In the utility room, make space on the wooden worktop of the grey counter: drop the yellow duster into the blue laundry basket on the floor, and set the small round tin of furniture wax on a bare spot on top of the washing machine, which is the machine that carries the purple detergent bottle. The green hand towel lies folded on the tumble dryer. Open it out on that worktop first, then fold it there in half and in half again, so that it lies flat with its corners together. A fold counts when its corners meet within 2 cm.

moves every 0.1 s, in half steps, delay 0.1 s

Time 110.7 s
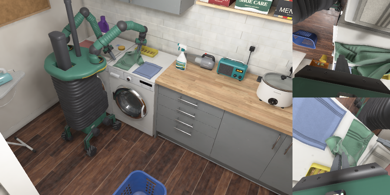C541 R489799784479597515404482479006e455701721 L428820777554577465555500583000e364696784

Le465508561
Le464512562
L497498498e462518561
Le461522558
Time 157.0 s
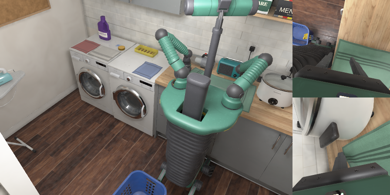C541 R746802657569567527459567438000e709701584 L593801659500600500556500583067e535683641

hold
R478494460493496512540
R454488422485494524540e501446444
R444482404480492528540e497436432
R442484403479492530540e492440434
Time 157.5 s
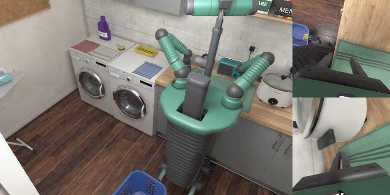C541 R742801650563574525455560434016e709695578 L593801659500600500556500583067e535683641

R441486405479492530537e488446436
R443490406479494530500e487452438 L501498498
R444494404481494531500e487460438
R444496404483494532500e488466436
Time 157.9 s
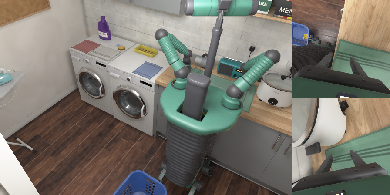C541 R729798630545588516449540424067e706682564 L593801659500600500556500583067e535683641

R445498402486496531500e492474434
R445502402488498530500e495482431
R446506401488498530500e499490429
R446508401488496530500e504498429
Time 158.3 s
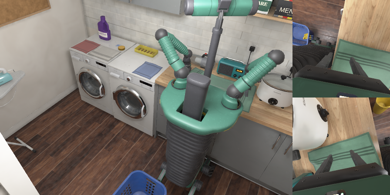C541 R718798610525596508445521419067e704676550 L593801659500600500556500583067e535683641

R446508401490496531500
R451506408490498531500
R468504442
R486500477497500508500
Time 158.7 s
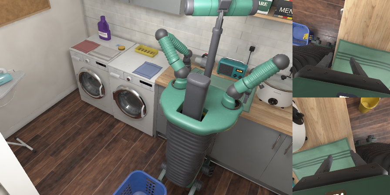C541 R707800591504600502445503417067e704675535 L593801659500600500556500583067e535683641

hold
R498498499
hold
hold
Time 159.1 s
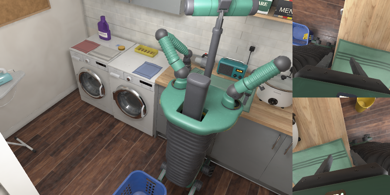C541 R705800588500600501445501417067e704676533 L593801659500600500556500583067e535683641

R499498497
R499500497
hold
hold
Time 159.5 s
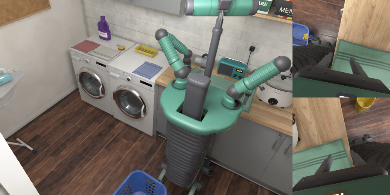C541 R705801588500600501445501417067e704676533 L593801659500600500556500583067e535683641

hold
R500534500501496498500 L490536501501496498500
R501570503502494497500e546540540 L483570504504494498500e505534538
R501574506503494499500e547546541 L488574504504494498500e504542543
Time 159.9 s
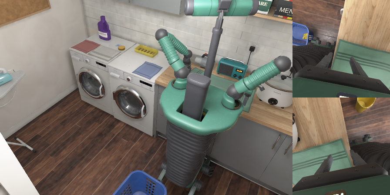C541 R706803588501600501445501416067e706677535 L592804659500600500555500584067e535684642

R502560504503496499500e536538534 L493560503e503538537
R501548498e527532529 L494546499e504534531
R498536496501500498487e522528521 L496536495503500499486
R502518501 L502520501
